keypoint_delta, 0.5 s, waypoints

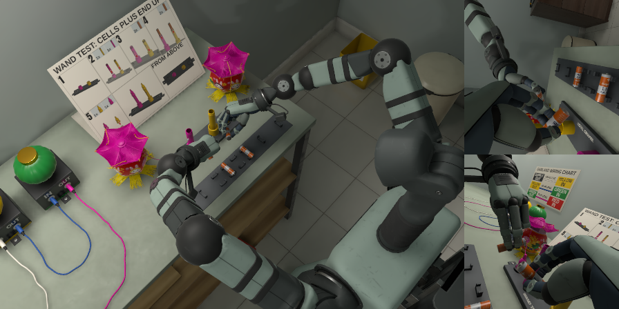R -43 1073 683, -39 79 -47, -91 -39 10, 10, tips 13 27 105, 20 49 106, 5 50 105, -8 34 49. L -100 1069 623, -11 86 50, -84 19 -51, 9, tips 13 -26 104, 20 -48 106, 6 -49 106, -8 -34 50. Base. Camera 2010, -3 87 50, 100 3 0

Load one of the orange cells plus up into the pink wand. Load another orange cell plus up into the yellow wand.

R504485535426449489453462509t501509498i499495498m500496499r500501499 L483489511477444565465451550t501491497i499504499m500504499r500498498 B500500500
